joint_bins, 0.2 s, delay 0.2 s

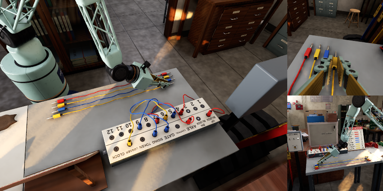R joints 48 43 121 122 46 -164, 742 -479 28, 82 0 -57, 0 -100 -1, 13. Torso joints 15. Base. Camera 361 -997 700, 27 56 -79, 93 -38 5

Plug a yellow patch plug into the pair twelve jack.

128 123 128 124 126 133 0 128 128 128 128
